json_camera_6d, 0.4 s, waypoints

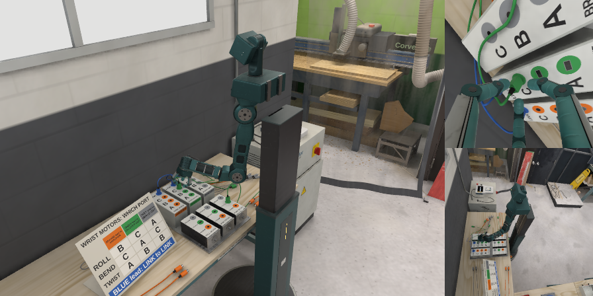R -233 195 1931, -28 69 66, -21 63 -75, 36, tips 0 -26 152, 22 13 152, -23 13 152. Base. Camera 1252, -2 -88 -48
{"arm": {"position": [-0.233, 0.195, 1.931], "rotation": [0.936, 0.350, 0.032, -0.210, 0.630, -0.747], "gripper": 0.036, "thumb": [0.000, -0.026, 0.152], "index": [0.022, 0.013, 0.152], "middle": [-0.023, 0.013, 0.152]}, "base": [0.000, 0.000, 0.000]}

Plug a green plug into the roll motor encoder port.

{"arm": {"position": [-0.214, 0.149, 1.886], "rotation": [0.936, 0.350, 0.032, -0.210, 0.631, -0.747], "gripper": 0.038, "thumb": [0.000, -0.028, 0.152], "index": [0.024, 0.013, 0.152], "middle": [-0.023, 0.014, 0.152]}, "base": [0.000, 0.000, 0.000]}
